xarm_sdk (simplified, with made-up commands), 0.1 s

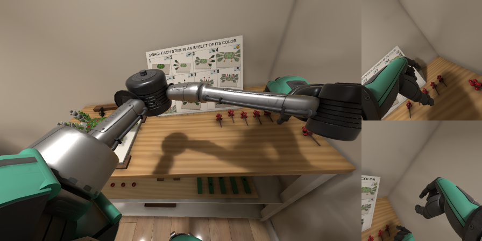R 595 78 1198, 47 -17 -86, 81 -30 50, 11, tips 15 29 124, 15 65 125, 6 44 74, -10 40 66, -21 39 59. L 598 -4 922, 47 14 -87, -83 -26 -49, 64, tips 15 7 124, 15 -100 125, 6 -44 74, -10 -41 66, -21 -39 59. Base. Head 34 28. Camera 199 50 1171, 57 49 -66, 54 -83 -16
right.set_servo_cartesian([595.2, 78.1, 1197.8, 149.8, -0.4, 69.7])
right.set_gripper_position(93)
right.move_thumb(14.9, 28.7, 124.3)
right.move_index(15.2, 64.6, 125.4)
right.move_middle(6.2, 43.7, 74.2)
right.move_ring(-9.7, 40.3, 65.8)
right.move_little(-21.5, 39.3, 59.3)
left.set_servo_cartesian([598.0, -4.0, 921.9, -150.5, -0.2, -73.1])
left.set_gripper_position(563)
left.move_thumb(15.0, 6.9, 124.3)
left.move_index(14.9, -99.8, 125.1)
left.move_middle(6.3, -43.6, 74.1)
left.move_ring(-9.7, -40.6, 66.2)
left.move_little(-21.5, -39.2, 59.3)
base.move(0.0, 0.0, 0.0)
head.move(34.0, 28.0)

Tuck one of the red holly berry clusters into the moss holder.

right.set_servo_cartesian([595.3, 78.6, 1197.7, 149.8, -0.4, 69.7])
right.set_gripper_position(94)
right.move_thumb(15.0, 28.6, 124.3)
right.move_index(14.6, 64.8, 125.4)
right.move_middle(6.6, 42.8, 73.6)
right.move_ring(-9.8, 40.4, 65.0)
right.move_little(-21.3, 39.4, 59.4)
left.set_servo_cartesian([610.1, -2.2, 916.1, -153.5, -0.8, -81.1])
left.set_gripper_position(423)
left.move_thumb(15.0, -5.1, 124.3)
left.move_index(14.9, -86.8, 125.1)
left.move_middle(6.4, -43.5, 74.0)
left.move_ring(-9.7, -40.6, 66.3)
left.move_little(-20.9, -39.6, 58.5)
